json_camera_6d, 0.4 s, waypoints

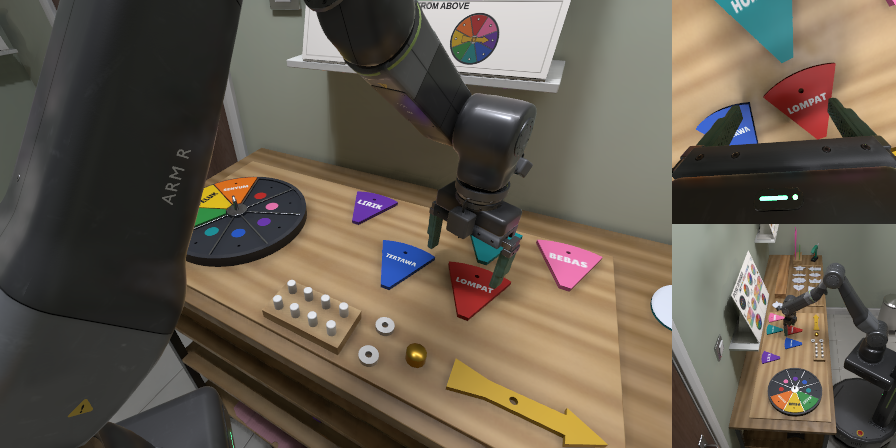R 210 58 558, 5 78 62, 62 46 -63, 110. Base. Camera 444, -5 -79 -61
{"arm": {"position": [0.210, 0.058, 0.558], "rotation": [0.783, -0.418, 0.461, 0.620, 0.463, -0.633], "gripper": 0.110}, "base": [0.000, 0.000, 0.000]}

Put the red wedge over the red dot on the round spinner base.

{"arm": {"position": [0.230, 0.067, 0.551], "rotation": [0.799, -0.392, 0.456, 0.600, 0.466, -0.650], "gripper": 0.110}, "base": [0.000, 0.000, 0.000]}
